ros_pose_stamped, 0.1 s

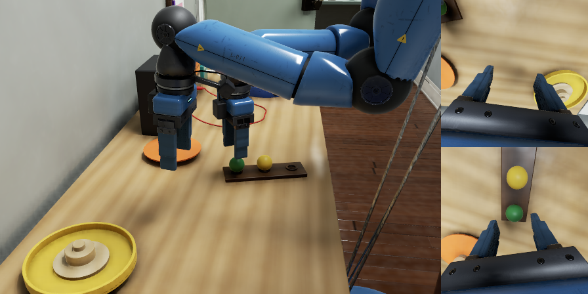R 429 11 76, 0 -1 -100, -58 81 -1, 56. L 499 190 142, 6 0 -100, -1 100 0, 72. Base. Camera 239 837 495, 23 -87 -44, -97 -25 -1
right_pose: {position: {x: 0.4286, y: 0.0108, z: 0.0764}, orientation: {x: 0.305, y: -0.952, z: 0.004, w: 0.002}}
right_gripper: {position: 0.0560}
left_pose: {position: {x: 0.4991, y: 0.1899, z: 0.1422}, orientation: {x: -0.006, y: 1.000, z: -0.001, w: 0.028}}
left_gripper: {position: 0.0717}
base: {forward: 0.0000, left: 0.0000, turn_left: 0.000}

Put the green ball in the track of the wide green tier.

right_pose: {position: {x: 0.4280, y: 0.0096, z: 0.0461}, orientation: {x: 0.305, y: -0.952, z: 0.003, w: 0.000}}
left_pose: {position: {x: 0.4995, y: 0.1895, z: 0.1420}, orientation: {x: -0.006, y: 1.000, z: -0.001, w: 0.028}}
base: {forward: -0.0001, left: 0.0000, turn_left: 0.000}
